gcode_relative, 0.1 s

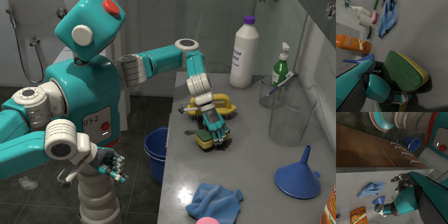R 347 -81 122, 79 44 -44, -62 48 -63, 34, tips 10 1 82, 10 61 83, 4 29 49, -7 27 43, -15 26 39. L 299 258 22, 1 19 -98, -95 29 4, 43, tips 13 1 82, 14 -53 83, 3 -51 83, -9 -49 81, -19 -50 72. Camera 789 -336 654, -62 53 -58, 65 76 1

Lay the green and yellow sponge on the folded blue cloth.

T1 G91 G1 X-0.4 Y0.4 Z0.1 A0.0 B0.0 C0.0 S33.6
T2 G91 G1 X7.6 Y-7.6 Z14.7 A0.0 B0.0 C1.8 S28.2
T2 M100 (thumb) -0.2 1.0 -0.2
